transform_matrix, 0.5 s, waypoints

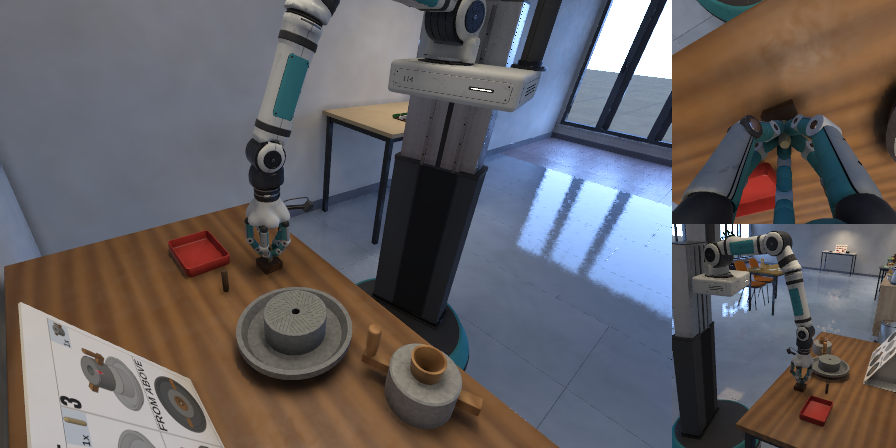R 541 -190 793, 0 0 -100, 100 -5 0, 10, tips 0 -13 146, 13 -4 145, 8 11 145, -7 10 146, -12 -4 144. Base. Camera 1055 334 1297, -73 -47 -50, -57 82 7
matrix: 0.051 0.999 -0.003 0.541 0.999 -0.051 0.002 -0.190 0.001 -0.003 -1.000 0.793; gripper: 0.010; thumb: 0.000 -0.013 0.146; index: 0.013 -0.004 0.145; middle: 0.008 0.011 0.145; ring: -0.007 0.010 0.146; little: -0.012 -0.004 0.144
base: 0.000 0.000 0.000

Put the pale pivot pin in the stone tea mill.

matrix: 0.046 0.999 0.001 0.540 0.999 -0.046 0.003 -0.190 0.003 0.001 -1.000 0.813; gripper: 0.000; thumb: 0.000 -0.006 0.142; index: 0.006 -0.002 0.141; middle: 0.004 0.005 0.141; ring: -0.002 0.002 0.140; little: -0.007 -0.002 0.141
